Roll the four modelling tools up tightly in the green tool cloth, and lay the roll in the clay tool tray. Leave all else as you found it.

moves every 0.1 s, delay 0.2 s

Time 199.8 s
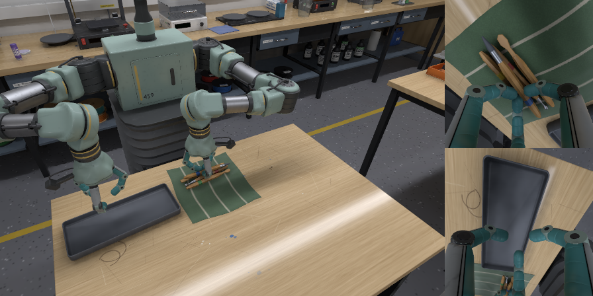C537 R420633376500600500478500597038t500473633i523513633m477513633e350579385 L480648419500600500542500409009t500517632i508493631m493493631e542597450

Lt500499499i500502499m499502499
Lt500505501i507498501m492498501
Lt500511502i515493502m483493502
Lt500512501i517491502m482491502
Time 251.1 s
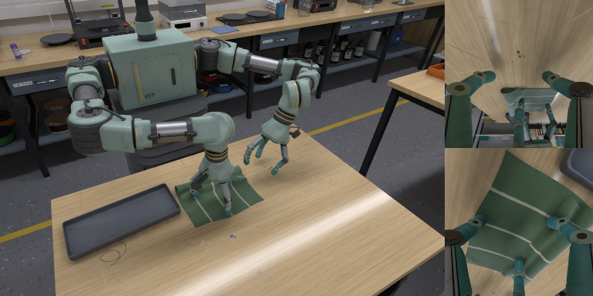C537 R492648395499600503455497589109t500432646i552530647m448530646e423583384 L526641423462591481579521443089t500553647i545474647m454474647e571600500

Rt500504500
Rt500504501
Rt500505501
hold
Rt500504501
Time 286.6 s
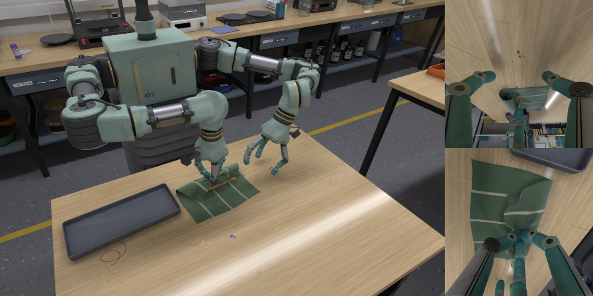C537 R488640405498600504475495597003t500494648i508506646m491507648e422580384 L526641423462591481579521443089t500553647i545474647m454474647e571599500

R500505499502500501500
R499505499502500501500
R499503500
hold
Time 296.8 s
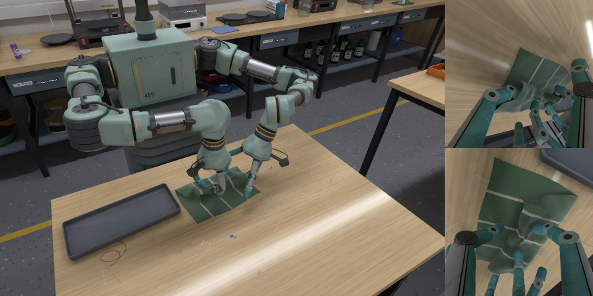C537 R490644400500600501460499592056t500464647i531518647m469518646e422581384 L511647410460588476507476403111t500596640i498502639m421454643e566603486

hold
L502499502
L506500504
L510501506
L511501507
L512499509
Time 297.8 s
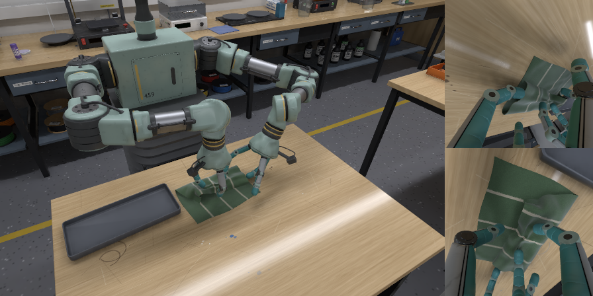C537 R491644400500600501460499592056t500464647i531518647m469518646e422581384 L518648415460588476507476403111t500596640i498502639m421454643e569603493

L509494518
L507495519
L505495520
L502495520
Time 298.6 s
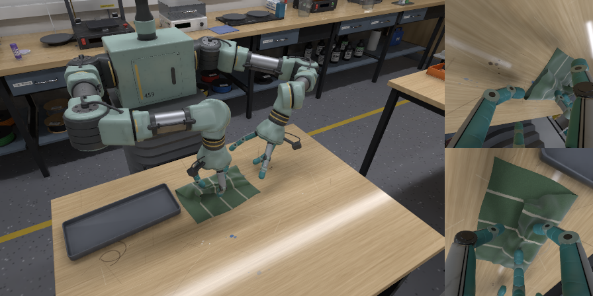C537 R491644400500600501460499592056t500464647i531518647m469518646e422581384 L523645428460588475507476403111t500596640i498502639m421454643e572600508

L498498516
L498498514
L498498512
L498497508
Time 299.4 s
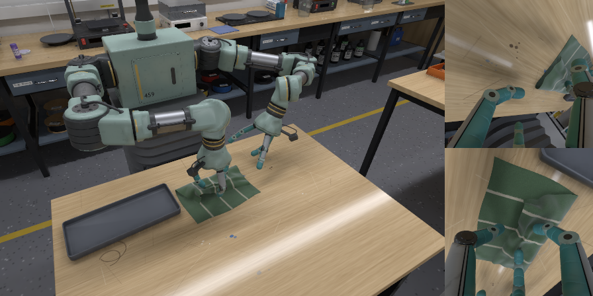C537 R491644400500600501460499592056t500464647i531518647m469518646e422581384 L522644436460588476507476403111t500596640i498502639m421454643e573599515

hold
R498496498504499501500
R497494496508499503500
R495493494511498505500
R493495494513498506500
R491498493514497507500
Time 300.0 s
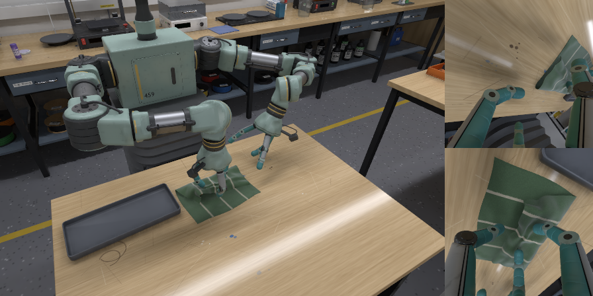C537 R490643399497600507459493591056t500464647i531518647m469518646e422580384 L522644436460588476507476403111t500596640i498502639m421454643e573599515

R490500493515497507500
R490501494514498506500
R490501495513499506500
R489502496512499506500
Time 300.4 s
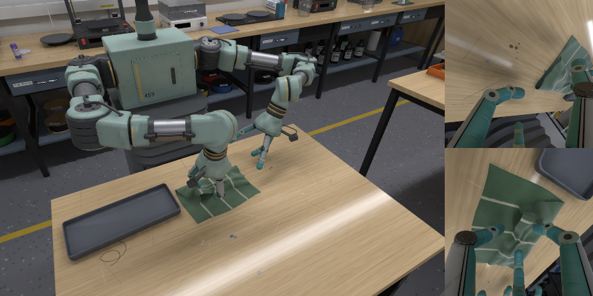C537 R487642397488596525458472586056t500464647i531518647m469518646e423581385 L522644436460588476507476403111t500596640i498502639m421454643e573599515

R489502497511499505500
R490501500508500504500
R490500503505500503500
R490500506
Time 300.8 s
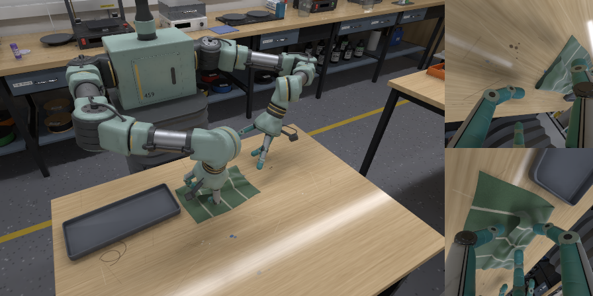C537 R483643396481590539459456580056t500464647i531518647m469518646e425582386 L522644436460588476507476403111t500596640i498502639m421454643e573599515

R490499508
R491499508
R491499505
R490499501
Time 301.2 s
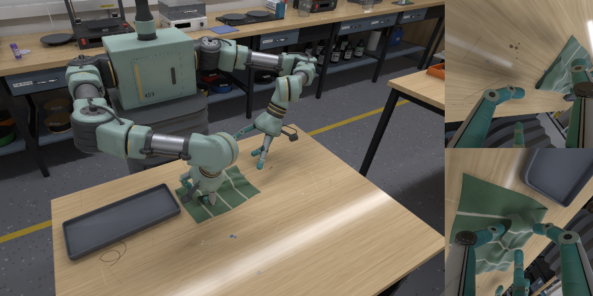C537 R480643398479588542460453579056t500464647i531518647m469518646e422583384 L522644436460588476507476403111t500596640i498502639m421454643e573599515

R489498497
R487498494
R486498493
R486499492
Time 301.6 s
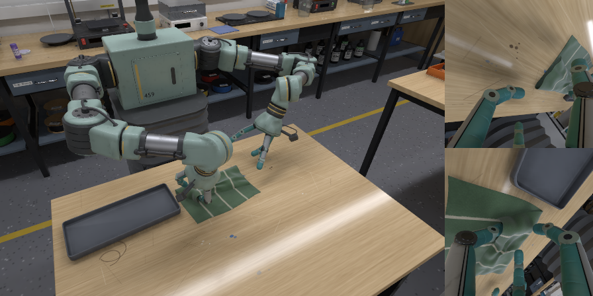C537 R477643398479588542460453579056t500464647i531518647m469518646e419583383 L522644436460588476507476403111t500596640i498502639m421454643e573599515

R486499492
R487499492
R488499492e492502498
R490499492e495502499
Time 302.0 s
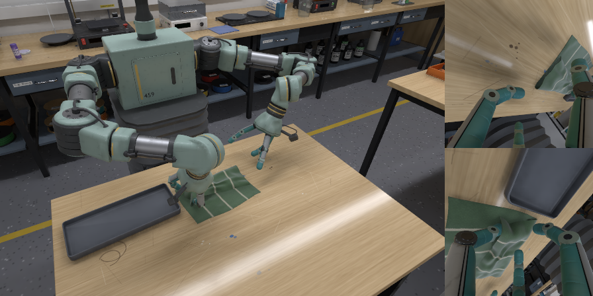C537 R472643394479588542460453579056t500464647i531518647m469518646e414582381 L522644436460588476507476403111t500596640i498502639m421454643e573599515

R492499493e497503499 Le500500498
R495498495
hold
hold
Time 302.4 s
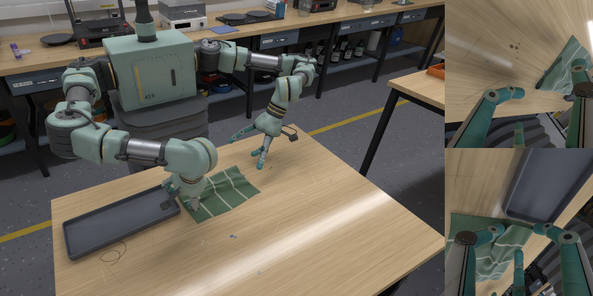C537 R469643391479588542460453579056t500464647i531518647m469518646e412583381 L522644436460588476507476403111t500596640i498502639m421454643e573599515

R499499501
hold
hold
hold
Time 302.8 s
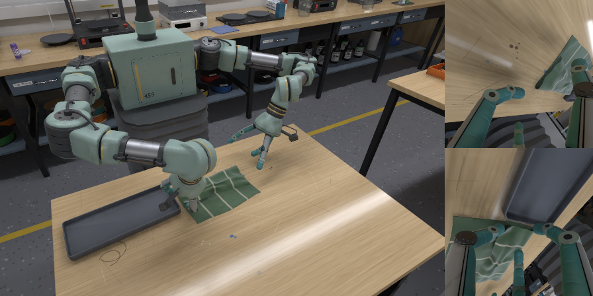C537 R469643391479588542460453579056t500464647i531518647m469518646e412583381 L522644436460588476507476403111t500596640i498502639m421454643e573599515

R500498498t500492500i507504500m493504501 L499498500
R501497495t500488500i511506500m490506501 L499498499
R503496492m491506500 L500499498
R503495491
R504493492498500499500 L500499498
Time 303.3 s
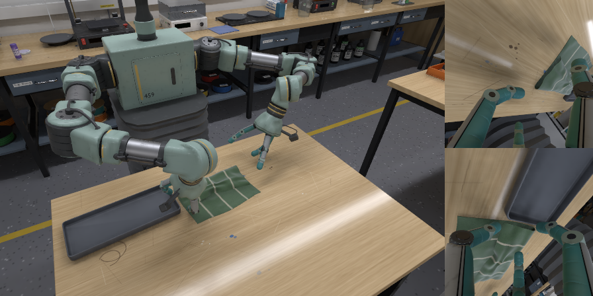C537 R470642389479588542460453579075t500454647i540523647m461523647e414582381 L523644436460588476507476403111t500596640i498502639m421454643e573599515

R505491495496500498500 L499498498
R508491500494499496500 L499498498
R511493504493499496500 L499499498
R512496508493499496500 L500499497
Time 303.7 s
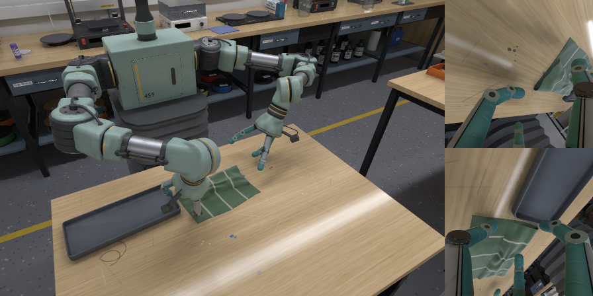C537 R472640387481590538459457581080t500452647i542524647m459524647e415580382 L523644435460588476507477403111t500596640i498502639m421454643e573599514

R513499509493499496500 L500499497
R513500510493499495500 L500499497
R513501511492499495500 L500499498
R513501512492499495500 L500499497
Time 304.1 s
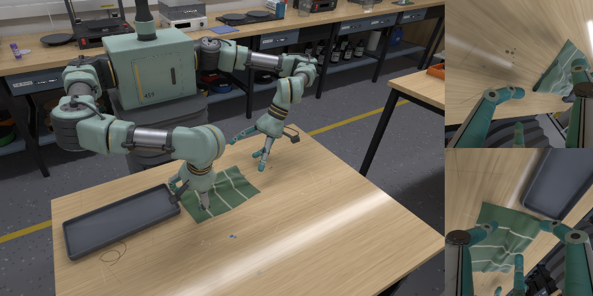C537 R478640389485594529456467583080t500452647i542524647m459524647e416579382 L523644434460588476507477403111t500596640i498502639m421454643e573599513

R513501512492499496500
R513501511492499496500 L499498497
R512500511493499496500 L500498497
R511500510493499496500 L500498497
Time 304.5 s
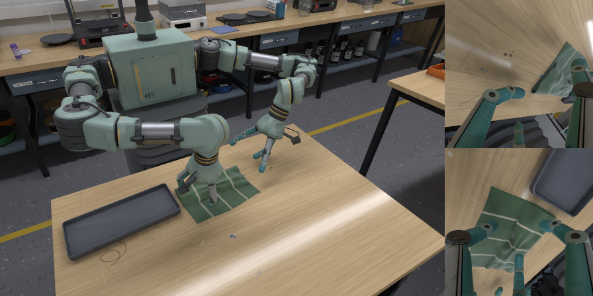C537 R484641393490598519453479586080t500452647i542524647m459524647e419580383 L524644433460588476507477403111t500596640i498502639m421454643e573599512

R510501510494499496500 L499499498
R510501509494500496500 L499499498
R509501509495500497500 L500499498
R508500508495499497500 L500499498
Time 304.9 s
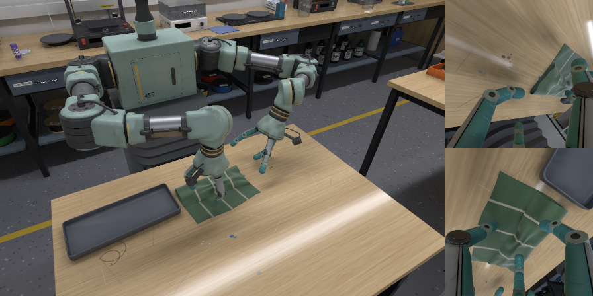C537 R488641396495599511451488587080t500452647i542524647m459524647e421580384 L524644431460588476507477403111t500596640i498502639m421454643e573600511

R506500506496499498500
R503499503497500498500
hold
R499498501
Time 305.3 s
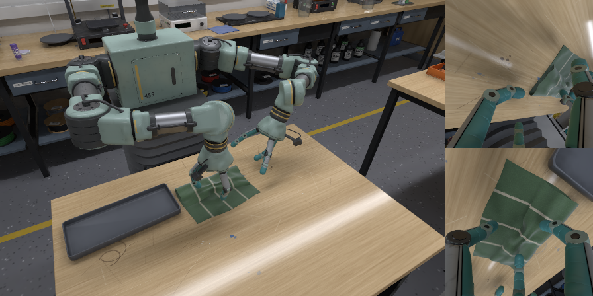C537 R491642398498600505451494587080t500452647i542524647m459524647e423580385 L524645431460588476507477403111t500596640i498502639m421454643e573600511

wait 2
R497501499
R495503498499500500500
R494504498
R495503498499500499500
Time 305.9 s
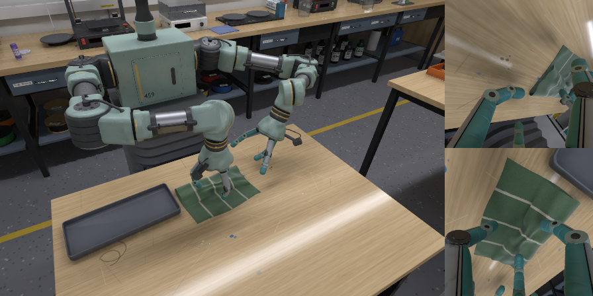C537 R491642398498600505451495587080t500452647i542524647m459524647e422580384 L524645431460588476507476403111t500596640i498502639m421454643e573600511

R496502499499500499500
R496502500498500499500
R496501501
R497501502
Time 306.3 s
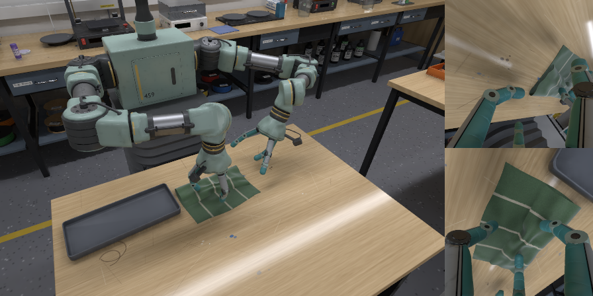C537 R490644397499600503451497587080t500452647i542524647m459524647e421581384 L524645431460588476507476403111t500596640i498502639m421454643e573600511

R497500503499499499500
R497500504
R497499504499499499500
R497499505499499500500
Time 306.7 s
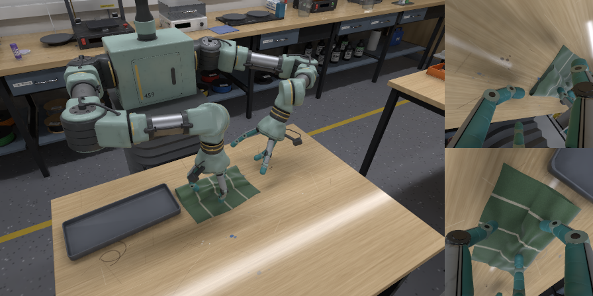C537 R489644398500600502450499587080t500452647i542524647m459524647e420581383 L524645431460588476507476403111t500596640i498502639m421454643e573600511

R496498505499498500500
R496498505
R496499505
R497499505500499499500
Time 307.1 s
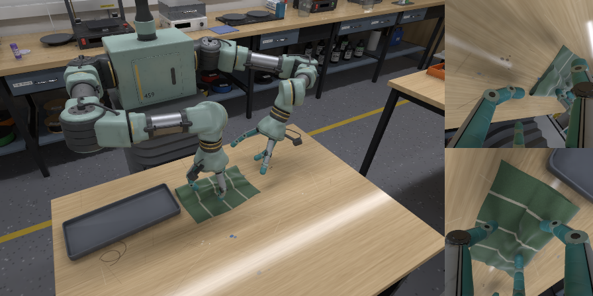C537 R488644400500600500449500586080t500452647i542524647m459524647e420581383 L524645431460588476507476403111t500596640i498502639m421454643e573600511

R497499505500498499500
R496499505500498500500
R496499505500498500500
R496499505
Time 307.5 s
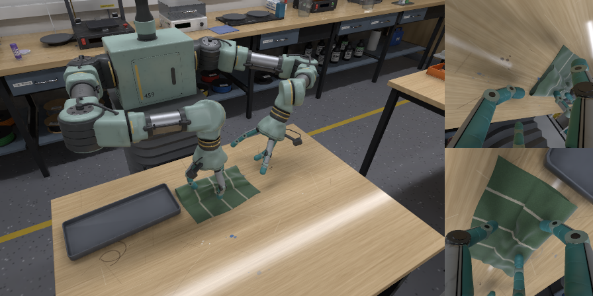C537 R488645401501600500447500585080t500452647i542524647m459524647e419581383 L524645431460588476507476403111t500596640i498502639m421454643e573600511

R497498505500498500500
R497499505
R497499505500498500500
R496499504
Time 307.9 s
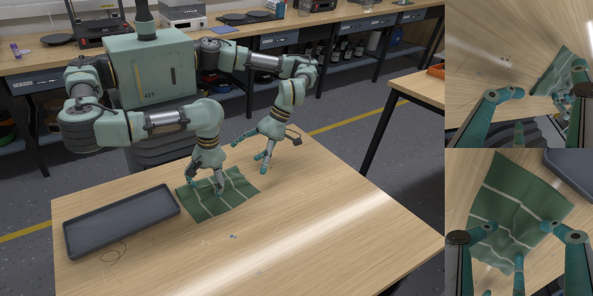C537 R487645403500600500445500584080t500452647i542524647m459524647e419581383 L524645431460588476507476403111t500596640i498502639m421454643e573600511

R496498504500499500500
R496498504500499500500
hold
hold
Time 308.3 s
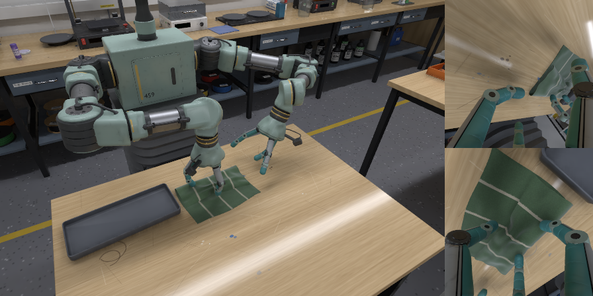C537 R486645404500600500444500583080t500452647i542524647m459524647e419581383 L524645431460588476507476403111t500596640i498502639m421454643e573600511

hold
R499496500
R500493500
R501491499
R502491498
